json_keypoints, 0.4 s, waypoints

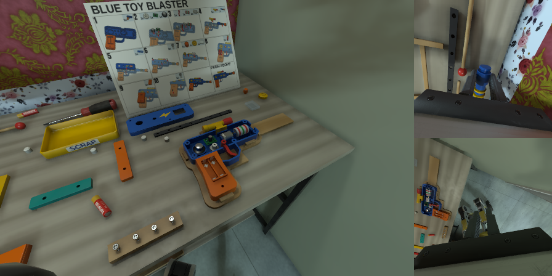R 322 -269 287, 0 0 -100, -26 -97 0, 15. L 272 796 47, 20 17 -97, 74 61 26, 29. Base. Head 12 45. Camera 119 17 325, 69 15 -71, 21 -98 0
{"right": {"points": [321.7, -269.0, 407.1, 326.2, -252.1, 287.1, 317.0, -286.2, 287.2]}, "left": {"points": [248.7, 775.0, 163.3, 290.4, 810.5, 53.8, 254.2, 780.7, 41.2]}, "base": [0.0, 0.0, 0.000], "head": [0.211, 0.785]}

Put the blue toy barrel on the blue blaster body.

{"right": {"points": [322.0, -268.8, 406.8, 326.2, -252.1, 286.8, 317.5, -286.4, 286.9]}, "left": {"points": [239.8, 734.6, 219.5, 279.8, 767.1, 109.0, 247.8, 741.0, 98.0]}, "head": [0.205, 0.784]}
